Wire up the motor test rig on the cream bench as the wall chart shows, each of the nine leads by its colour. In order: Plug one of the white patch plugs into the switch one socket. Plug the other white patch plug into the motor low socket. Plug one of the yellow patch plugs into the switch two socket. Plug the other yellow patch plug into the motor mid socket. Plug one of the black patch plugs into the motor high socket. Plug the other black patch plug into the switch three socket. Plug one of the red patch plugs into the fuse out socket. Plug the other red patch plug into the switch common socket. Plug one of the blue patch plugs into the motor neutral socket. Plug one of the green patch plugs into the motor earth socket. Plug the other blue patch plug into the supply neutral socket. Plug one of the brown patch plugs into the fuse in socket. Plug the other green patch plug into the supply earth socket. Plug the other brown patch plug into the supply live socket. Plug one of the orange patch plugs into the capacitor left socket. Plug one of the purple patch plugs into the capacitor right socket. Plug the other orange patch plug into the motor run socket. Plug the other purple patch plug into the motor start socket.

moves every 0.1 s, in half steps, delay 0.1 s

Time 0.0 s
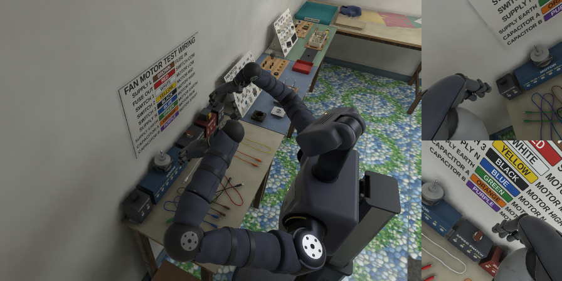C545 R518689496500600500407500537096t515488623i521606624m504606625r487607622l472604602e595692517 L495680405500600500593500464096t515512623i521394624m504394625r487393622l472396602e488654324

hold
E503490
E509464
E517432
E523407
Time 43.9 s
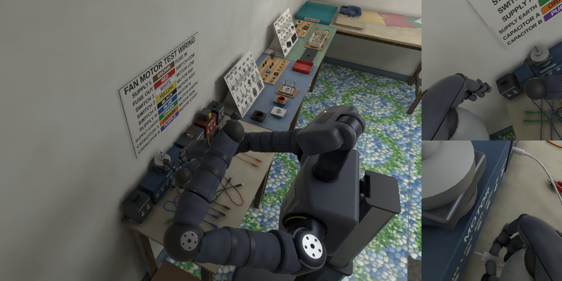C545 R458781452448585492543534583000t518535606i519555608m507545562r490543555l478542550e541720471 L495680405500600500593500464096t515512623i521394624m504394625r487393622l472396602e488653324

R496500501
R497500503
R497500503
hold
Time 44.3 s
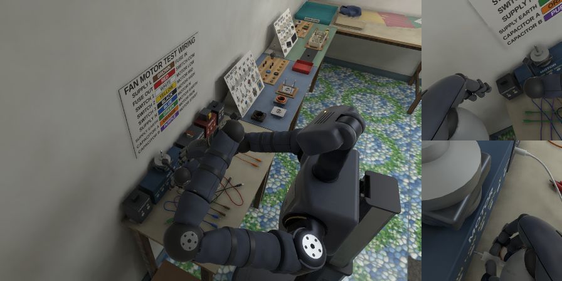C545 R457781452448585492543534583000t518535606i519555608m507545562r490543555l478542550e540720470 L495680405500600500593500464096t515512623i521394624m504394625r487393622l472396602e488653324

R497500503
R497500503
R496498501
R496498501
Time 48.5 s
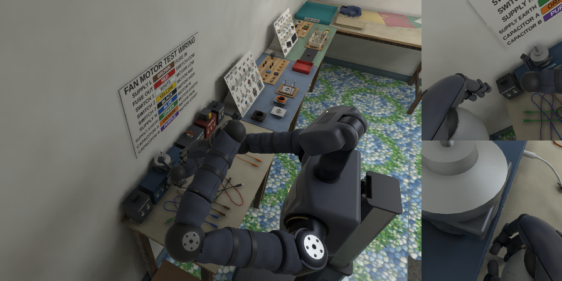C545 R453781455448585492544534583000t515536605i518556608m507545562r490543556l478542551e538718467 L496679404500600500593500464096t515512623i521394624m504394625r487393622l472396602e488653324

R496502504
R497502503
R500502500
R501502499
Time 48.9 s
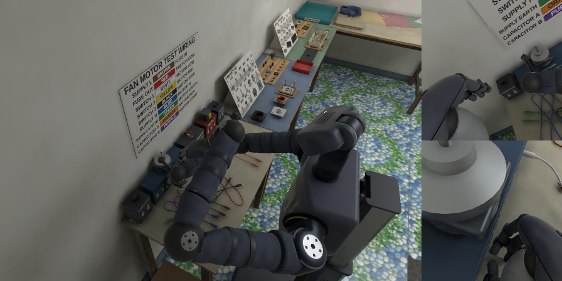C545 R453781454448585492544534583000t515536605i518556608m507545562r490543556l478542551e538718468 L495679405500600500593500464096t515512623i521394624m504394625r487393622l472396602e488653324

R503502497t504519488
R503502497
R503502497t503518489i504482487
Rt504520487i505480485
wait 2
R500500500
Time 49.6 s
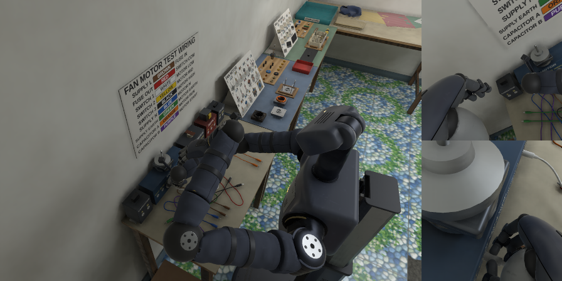C545 R453781454448585492544534583000t517536606i519556608m507545562r490543556l478542551e538718468 L495680405500600500593500464096t515512623i521394624m504394625r487393622l472396602e488653324

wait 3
Rt502512493i503487492
Rt500502499i500497499
Rt500499500i500501500
Rt500497501i500503500
Rt500496501i499504500
Rt500494501i499508499m500499502r500499501l500499501
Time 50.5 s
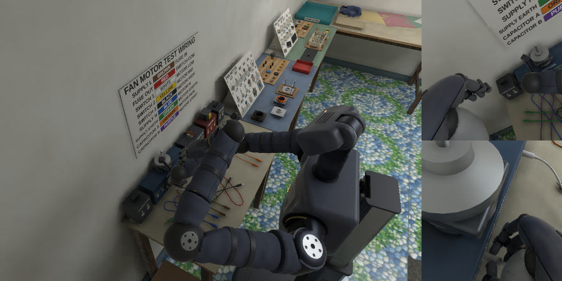C545 R453781454448585492544534583003t516534606i518558609m507545562r490543556l478542551e538718468 L495679405500600500593500464096t515512623i521394624m504394625r487393622l472396602e488653324

R500500500t501491501i499509499m500499506r500499502
Rt501496500i499506500m500500507r500498506l500499504
Ri500502500m500500506r500499504l501499503
Rm500500506l501499506
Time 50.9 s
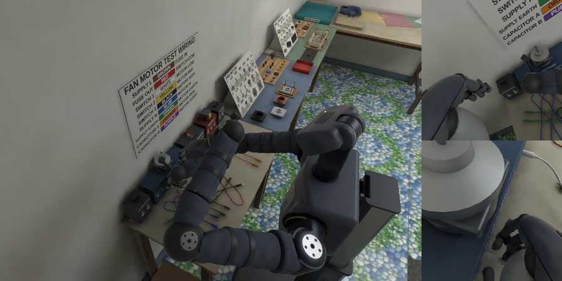C545 R453781454448585492544534583014t517526607i517567608m507544568r490541560l478541553e538718468 L495680405500600500593500464096t515512623i521394624m504394625r487393622l472396602e488653324

Rr500498503
Rm500500503r500498504l500499504
Rl500500502
Rr500500502
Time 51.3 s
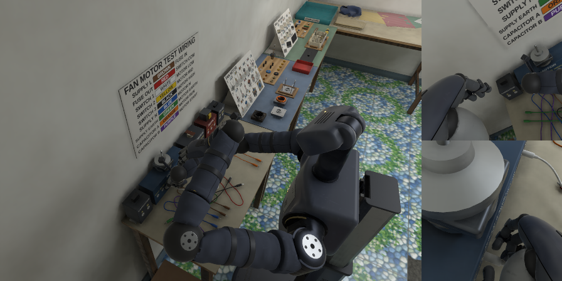C545 R453781454448585492544534583013t517527607i517567608m507544573r490539564l479539559e538718468 L495680405500600500593500464096t515512623i521394624m504394625r487393622l472396602e488653324

Rr500501501
Rr500501501
Rm500500501r500501501
R504494499
R516480499
R530466502
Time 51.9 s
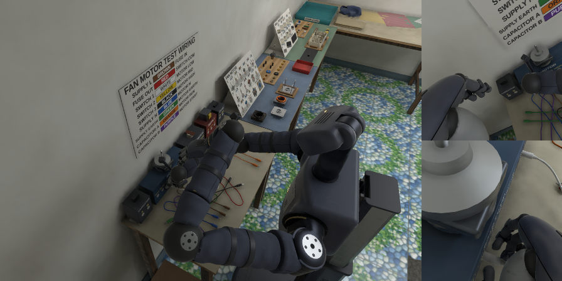C545 R454780454448585492543534583013t517527607i517567608m507544574r490540566l479540559e538718469 L495680405500600500593500464096t515512623i521394624m504394625r487393622l472396602e488653324

R547456508
R559456521
R564464538
R564472552
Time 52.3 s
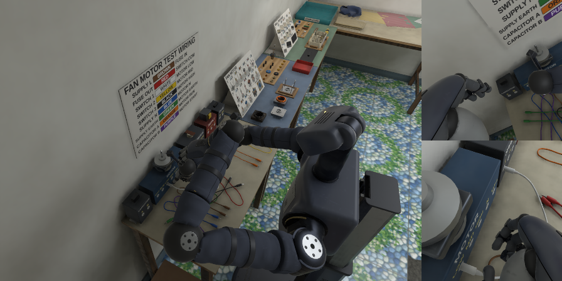C545 R465771457448585492543534583013t517527607i517567608m507544574r490540566l479540559e544716479 L495680405500600500593500464096t515512623i521394624m504394625r487393622l472396602e488653324

R561480561
R560486565501500499500
R557488568
R555488569501502499500
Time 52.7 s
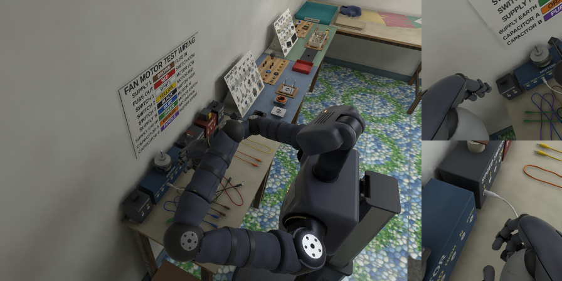C545 R478767471448585493543534584013t517527607i517567608m507544574r490540566l479540559e556714494 L495680405500600500593500463096t515512623i521394624m504394625r487393622l472396602e488653324

R554490570
R551492570501500499500
R552492569503500497500
R554494568
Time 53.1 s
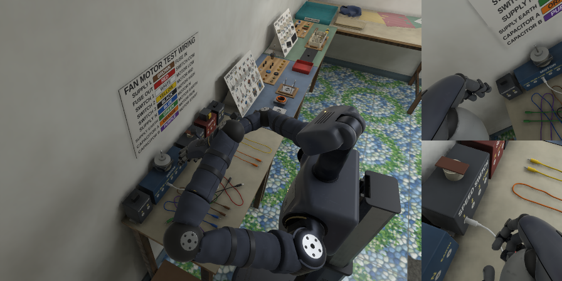C545 R489765487448586494544532584013t517527607i517567608m507544574r490540566l479540559e570711505 L495680405500600500593500464096t515512623i521394624m504394625r487393622l472396602e488653324

R555496566501500499500
R557500565501500499500
R558504566503500497500
R555508566506502497500
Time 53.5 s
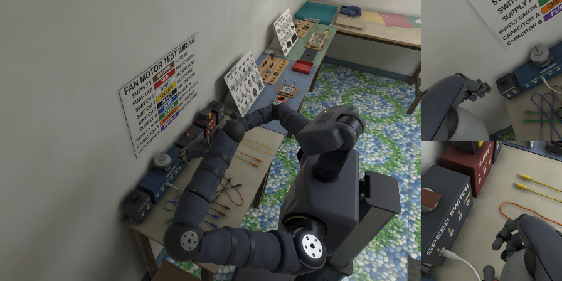C545 R502764501450586495545531584013t517527607i517567608m507544574r490540566l479540559e585706512 L495680405500600500593500464096t515512623i521394624m504394625r487393622l472396602e488653324

R553512563507502496500
R553516563509502495500
R551518565509502495500
R550520563509502495500
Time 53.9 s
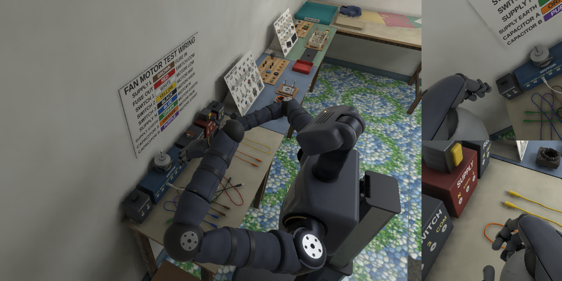C545 R514767516452588501547525585013t517527607i517567608m507544574r490540566l479540559e598703515 L495680405500600500593500464096t515512623i521394624m504394625r487393622l472396602e488653324

R550524560511502495500
R550528560511502495500
R548532562511502495500
R548534562513502493500
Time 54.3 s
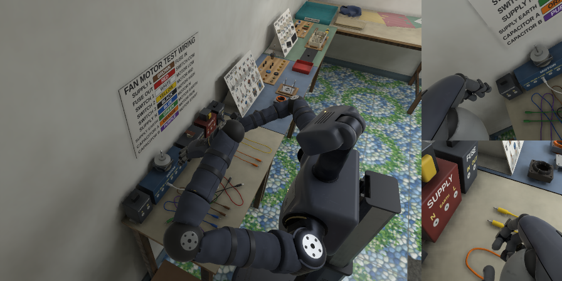C545 R524773530456589508549516586013t517527607i517567608m507544574r490540566l479540559e607701516 L495680405500600500593500464096t515512623i521394624m504394625r487393622l472396602e488653324

R548536562513502493500
R546536559513504493500
R540532550510502493500
R530524540509502495500
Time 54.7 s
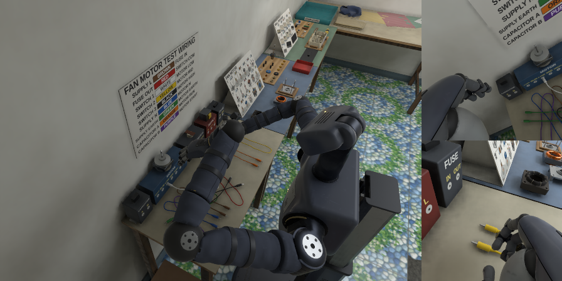C545 R535781544461590517551505586013t517527607i517567608m507544574r490540566l479540559e612701516 L495679405500600500593500464096t515512623i521394624m504394625r487393622l472396602e488653324

R522518529507502496500
R511510517
R504504507501500499500
hold
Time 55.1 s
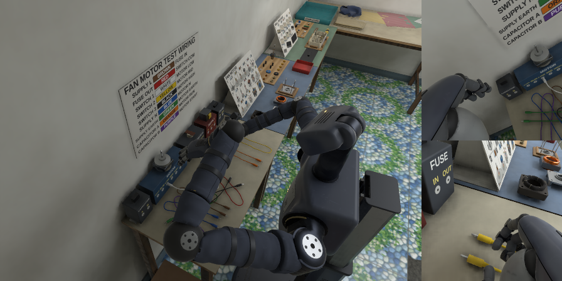C545 R539784550463591521551501586013t517527607i517567608m507544574r490540566l479540559e613701516 L495680405500600500593500464096t515512623i521394624m504394625r487393622l472396602e488653324

hold
R496506501
R491512503
R487514504
R487512504
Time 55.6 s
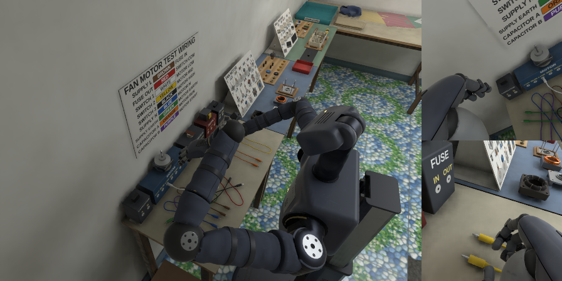C545 R538786550464591521551501586013t517527607i517567608m507544574r490540566l479540559e611703515 L495679405500600500593500464096t515512623i521394624m504394625r487393622l472396602e488653324

R490512504
R491514503503500500500
R491514503
R491512503
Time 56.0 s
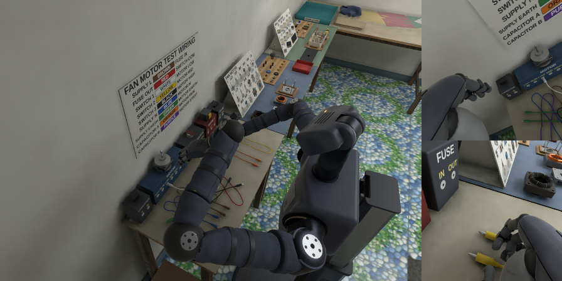C545 R535789551464591522551500586013t517527607i517567608m507544574r490540566l479540559e608705515 L495680405500600500593500464096t515512623i521394624m504394625r487393622l472396602e488653324

R494508503
hold
hold
hold
